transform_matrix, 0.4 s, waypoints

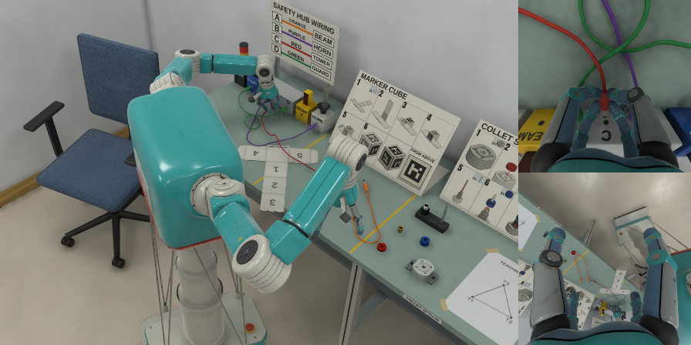R 265 -438 414, 5 13 -99, -42 90 10, 126, tips 0 -73 123, 72 0 123, 0 72 123, -72 0 123. L 473 486 39, 14 7 -99, -92 38 -11, 15, tips 0 13 122, 13 0 122, 0 -15 123, -15 0 123. Base. Camera -242 -1235 1403, 27 68 -68, 93 -36 0
right matrix: -0.907 -0.419 0.048 0.265 -0.410 0.903 0.132 -0.438 -0.099 0.100 -0.990 0.414; gripper: 0.126; thumb: 0.000 -0.073 0.123; index: 0.072 0.000 0.123; middle: 0.000 0.072 0.123; ring: -0.072 0.000 0.123
left matrix: -0.368 -0.919 0.141 0.473 -0.923 0.379 0.066 0.486 -0.114 -0.106 -0.988 0.039; gripper: 0.015; thumb: 0.000 0.013 0.122; index: 0.013 0.000 0.122; middle: 0.000 -0.015 0.123; ring: -0.015 0.000 0.123
base: 0.000 0.000 0.000

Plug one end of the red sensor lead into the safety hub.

right matrix: -0.907 -0.419 0.048 0.265 -0.410 0.903 0.132 -0.439 -0.099 0.100 -0.990 0.414
left matrix: -0.368 -0.919 0.142 0.489 -0.923 0.380 0.066 0.496 -0.114 -0.106 -0.988 0.040; gripper: 0.000; thumb: 0.000 -0.001 0.114; index: -0.007 0.000 0.110; middle: -0.001 0.008 0.109; ring: 0.007 0.000 0.109
